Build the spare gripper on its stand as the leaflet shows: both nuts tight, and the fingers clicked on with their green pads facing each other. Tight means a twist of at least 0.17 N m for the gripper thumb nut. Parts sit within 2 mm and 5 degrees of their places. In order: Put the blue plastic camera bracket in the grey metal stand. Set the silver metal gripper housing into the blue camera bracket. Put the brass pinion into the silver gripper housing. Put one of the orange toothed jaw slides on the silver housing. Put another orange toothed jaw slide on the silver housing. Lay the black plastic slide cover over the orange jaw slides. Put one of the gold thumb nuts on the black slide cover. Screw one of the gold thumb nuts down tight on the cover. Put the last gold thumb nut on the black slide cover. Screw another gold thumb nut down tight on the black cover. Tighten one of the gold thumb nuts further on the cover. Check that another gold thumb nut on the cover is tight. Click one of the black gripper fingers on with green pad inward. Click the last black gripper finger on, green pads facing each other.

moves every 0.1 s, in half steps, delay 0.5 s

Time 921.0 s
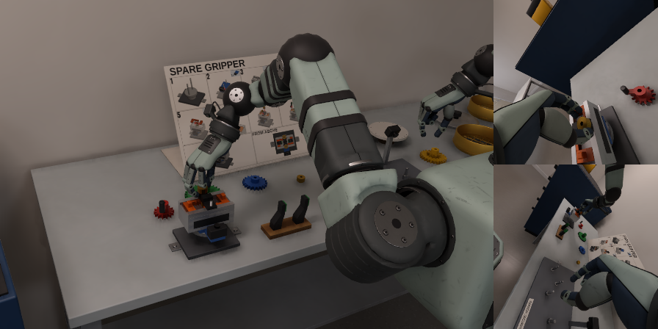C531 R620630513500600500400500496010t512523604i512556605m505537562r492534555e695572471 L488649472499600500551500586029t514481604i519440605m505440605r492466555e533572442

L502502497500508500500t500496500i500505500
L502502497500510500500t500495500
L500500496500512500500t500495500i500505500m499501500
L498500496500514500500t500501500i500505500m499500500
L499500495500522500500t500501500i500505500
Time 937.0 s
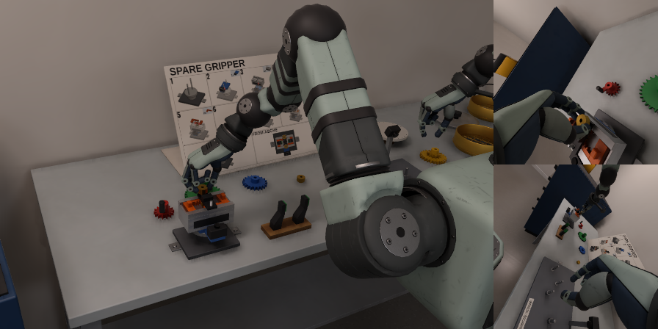C531 R620630513500600499400500496010t512523604i512556605m505537562r492534555e695572471 L489649472500600500600500502016t514474604i521447606m505445604r492466552e529551426

L496496495500500500500t500495499i500504499r500500499
L496496495500504500500t501500500i500501500m500501500r500500501
L495496497500510500500t500501500i500499500m500499500
L495496497500514500500
L497498498501532498500t499500500i500498500m500498500
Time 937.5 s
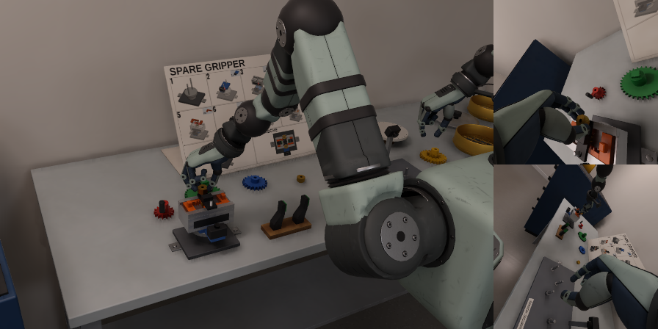C531 R620630513500600499400500496010t512523604i512556605m505537562r492534555e695572471 L489649472500600500598500483015t513474604i520447606m505445604r492466550e528549422

L498498499501566498500m500498500
L497498498502592501500t499502499i500496500m500496500
L498498496502602501500t499502499m500497500
L499500497503602499500t499502499m500499500
L502502501503602499500t500501500m500502500
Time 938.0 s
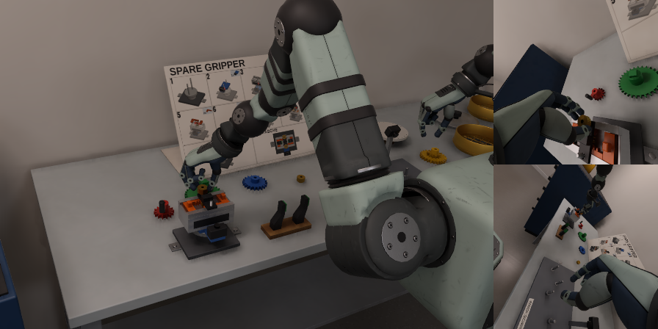C531 R620630513500600500400500496010t512523604i512556605m505537562r492534555e695572471 L488648472500600500595499470020t514477605i520446606m505444604r492466551e525547420

L502502501503604499500t500501500i500498500m500502500r500500501
L501502498502602501500
L499502497502580501500r500500501
L499500497502540501500
hold
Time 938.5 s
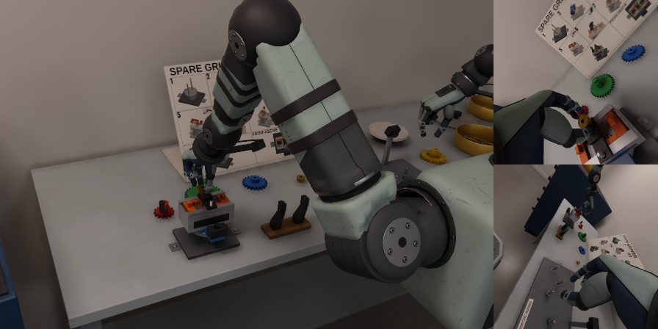C531 R619630513500600500400500496010t512523604i512556605m505537562r492534555e695572471 L488648472500600500537500407026t513479604i520442606m505441604r492466551e507548401

Lt498502501
hold
L499502497
L499502497501502498500t499498500i500505499m500501501r500500504
L499504497499506497500t499495500i500506500m500503501
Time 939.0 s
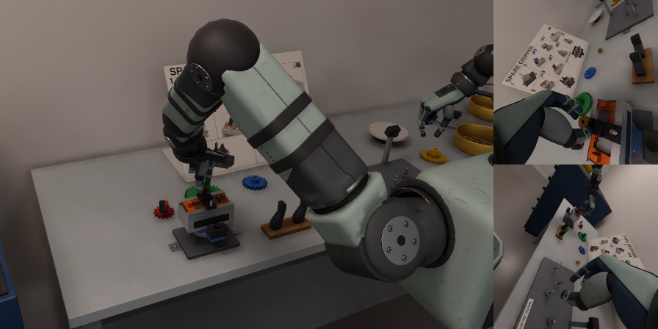C531 R619630513500600500400500496010t512523604i512556605m505537562r492534555e695572471 L488648473500600500483500401026t514479604i520440606m505443604r492466552e499553398

L499504497498508499500
L499504497500510500500t499498500i500505500m500504500
L499504497500512500500t499501500i500506500m500505500
L498504499500516500500i500506500
L498504499500536500500i500501500
L499504497500570500500t499494499i499502499m500500499r500500499
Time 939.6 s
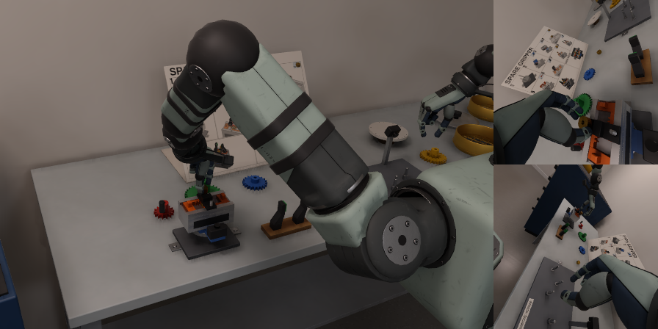C531 R620630513500600500400500496010t512523604i512556605m505537562r492534555e695572471 L488648473501600500481500402023t513479605i520444605m505443605r492466555e499553398

L500502496502596501500t500488497i499503498m500501499r500500498
L500500496503606499500t501485496i499506498m500503499r500500497
L499498497502608501500t500488497m500503499
L501498498502606501500i499508497m500504498r500500498
L502498497502606501500m500505498r500500498
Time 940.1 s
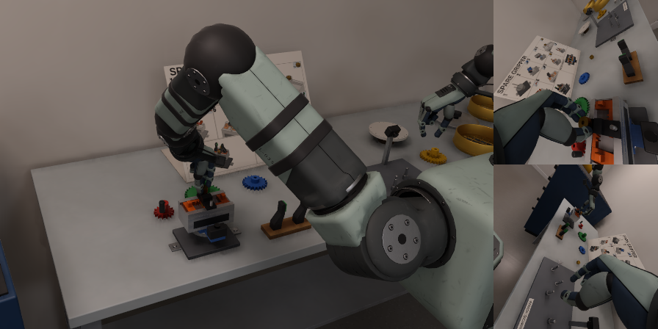C531 R620630513500600500400500496010t512523604i512556605m505537562r492534555e694572471 L488648473500600500459500409018t513479605i520449606m505449605r492466556e497558401

L502498497502606501500r500500498
L500498496499606502500
L500498496499604502500i498508498r500500498
L500500496501604503500e538536558
L501500494502606501500e552508557
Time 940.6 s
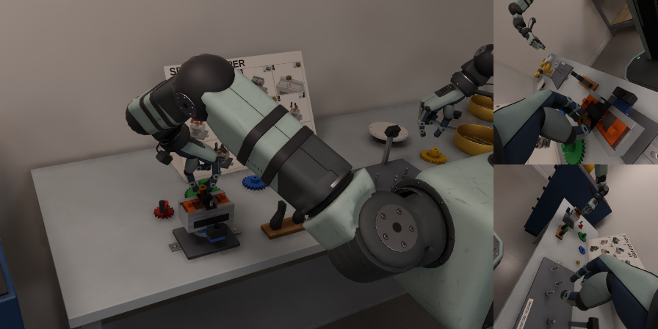C531 R619630513500600500400500496010t512523604i512556605m505537562r492534555e695572471 L489649473501600500402501482015t514475604i521448605m505448605r492466552e493574415

L501500494500604500500i499507498r500499498e561488551
L500500496499606502500
L500498496499582502500e552488534
L500498496500542500500
Lm500504499r500499499
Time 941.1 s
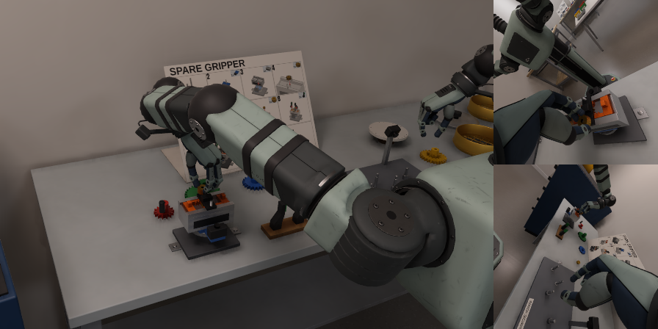C531 R620630513500600500400500496010t512523604i512556605m505537562r492534555e695572471 L489649473500600500423500564015t514475604i520448605m505448605r492466550e498585427

hold
hold
hold
hold
hold
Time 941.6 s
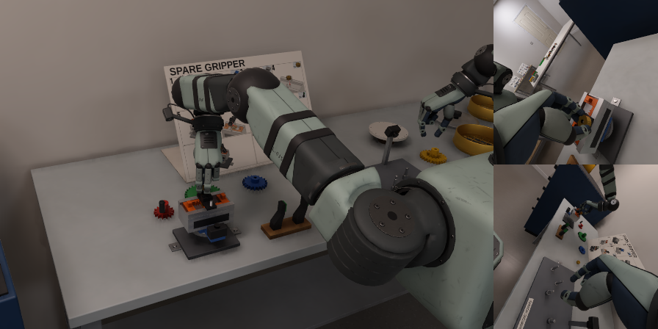C531 R620630513500600500400500496010t512523604i512556605m505537562r492534555e695572471 L489649472501600499489501599015t514476605i520448606m505449605r492465548e511581437

L500498496
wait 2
L499496495502496501500t500494499i499504499m500502499
L499496495502492501500t501500500i500501500m500501500
L500496496500488500500t500501500i500499500m500499500
L499496497500480500500i500499500
L499498497500448500500i500499500m500499500
L500500496500414500500t500501500i500498500m500499500
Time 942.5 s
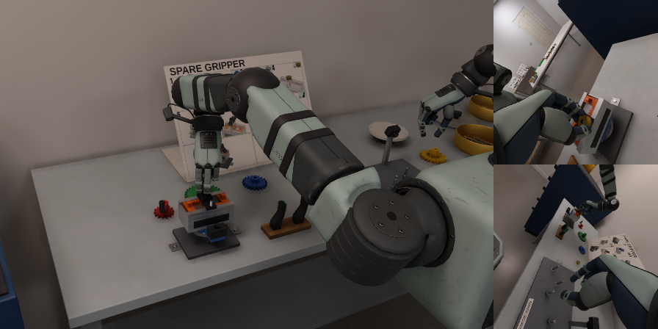C531 R620630513500600500400500496010t512523604i512556605m505537562r492534555e695572471 L489649472501600500488500599015t514477605i520448606m506449605r492464547e511581436

L500500496499396497500t500505500i500494500m500495500
L499498497501394498500t500506500i500493500m500493500r500501504
L499498497500394500500t499503500i499493500
L501498498500394500500t499500500r500501504
L501498498501394498500t499498500i500500499r500501504
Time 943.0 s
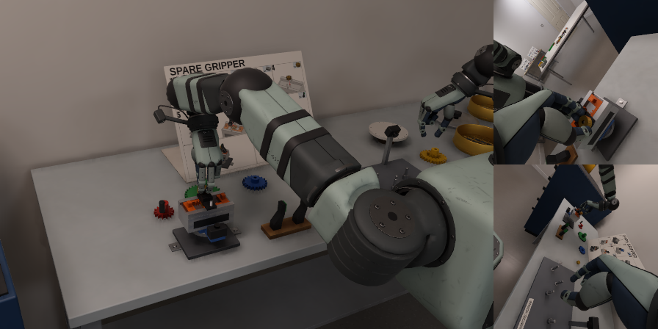C531 R620630513500600500400500496010t512523604i512556605m505537562r492534555e695572471 L489648472500600500460500592019t514478605i520447606m506447606r492464547e508581434

L501498498501394498500r500501504
L501500498499394497500i500501500
L500500500498392499500r500500502
L500498500500394500500e486468419
L500498500500394500500
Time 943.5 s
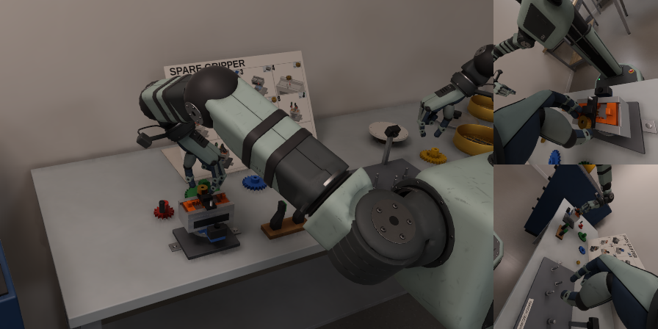C531 R620630513500600500400500496010t512523604i512556605m505537562r492534555e695572471 L489648472500600500400500507030t513482605i520439606m506440606r492465552e494573416

L499500497500394500500
L498500499500400500500
L498498499502436501500
L499498502
hold
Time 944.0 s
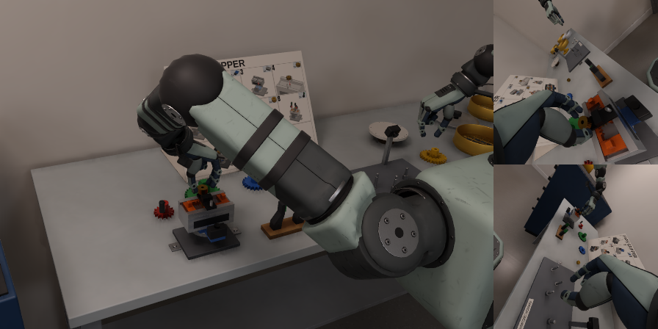C531 R619630513500600500400500496010t512523604i512556605m505537562r492534555e695572471 L489648472501600499440500420029t512481605i520440605m506440606r492466555e490563395

L498500499
hold
hold
L501500498500504500500t500497500i500502500m500502500
L501500498500508500500t500494500i500506500m500506500
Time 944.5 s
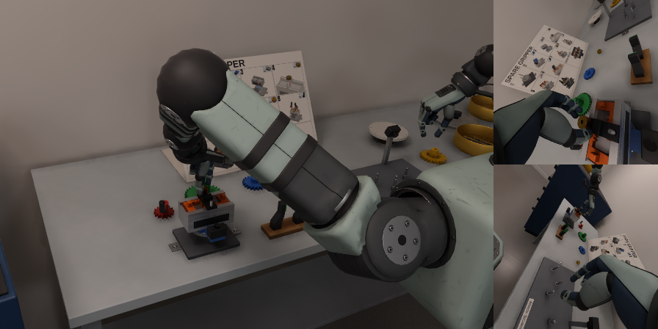C531 R620630513500600500400500496010t512523604i512556605m505537562r492534555e694572471 L488648472500600500483500401029t512481605i520440605m506440606r492466555e491560389

L501500498500510500500t500494500
L499500497500510500500t500494500i500506500m500506500
L501498498500512500500t500500499i500506500m500506500
L501498498500522500500i500504500m500506500
L501500498500554500500t500494499i500502499m500502499
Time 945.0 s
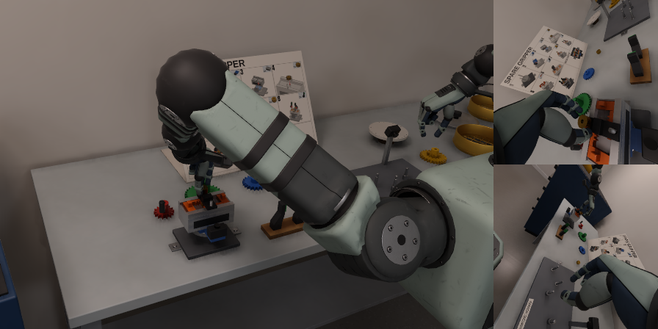C531 R620630513500600500400500496010t512523604i512556605m505537562r492534555e695572471 L488649472500600500480500402024t512479605i520442606m506442606r492466555e491560390

L499500497502586501500t501488498i499503499m499502498r500500499
L500500496502604501500t501484496i499504498m499503497r500500497
L502498497502604501500i499506498m500505498
L503498499500606500500m500505498
L504498498500606500500t500489497i499508498r500500498
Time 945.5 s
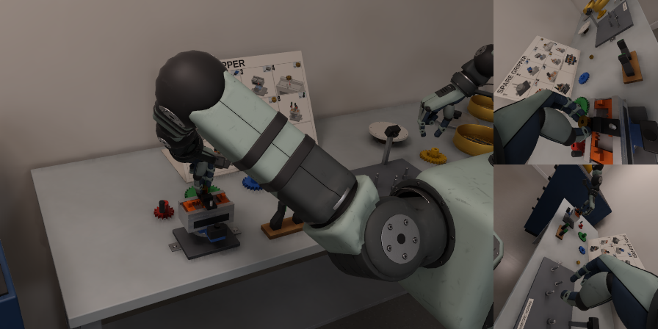C531 R620630513500600500400500496010t512523604i512556605m505537562r492534555e695572471 L488649473501600500458500409017t512478605i520448606m506449606r492466555e490562392

L505498496502606501500r500500498
L503498495502606501500
L503498495500606500500i499507498r500500498
L503500495499606502500
L501500494501606503500e547526561
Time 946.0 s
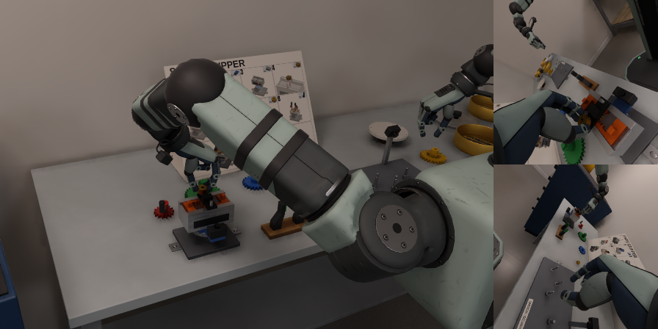C531 R619630513500600500400500496010t512523604i512556605m505537562r492534555e695572471 L488649473501600500402501482015t513474605i520447606m505448605r492466552e492571411

L502500492501604503500t499487496i499506498r500499498
L501500494500604500500
L500498493500596500500
L501498494500562500500
L501498494r499499499
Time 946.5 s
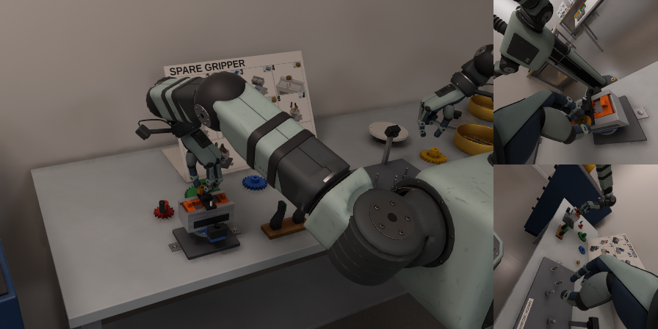C531 R620630513500600500400500496010t512523604i512556605m505537562r492534555e695572471 L489649473501600500424500564015t513475605i520448605m505448605r492466549e499580426

L499498495500502500500
hold
L501498494t500490498i499504499m500503499
L501498494500494500500t500497500i500501500m500501500
L500498496500490500500t501500500i500499500m500499500
